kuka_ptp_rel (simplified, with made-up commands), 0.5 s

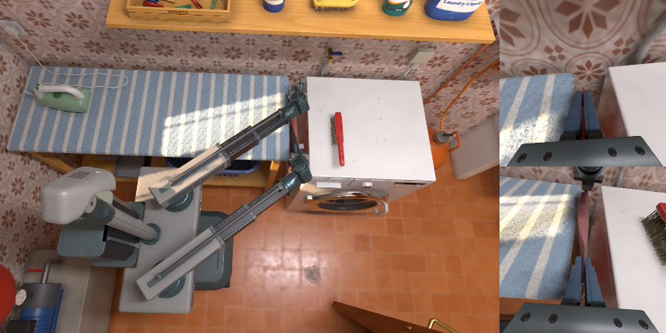R joints -39 135 148 44 -61 116, 587 442 24, 1 78 -63, 100 0 1, 5. L joints 37 137 136 -45 -62 -116, 584 766 25, -1 78 -63, 100 1 -1, 4. Torso joints 526. Camera 347 -144 1400, 1 33 -95, 100 3 2

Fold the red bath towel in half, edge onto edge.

R: PTP_REL {A1 -6.45, A2 -40.7, A3 -41.2, A4 -2.97, A5 4.30, A6 5.64}
R: GRIP(0.0)
L: PTP_REL {A1 6.44, A2 -42.3, A3 -42.2, A4 2.70, A5 4.43, A6 -5.41}
L: GRIP(0.0)
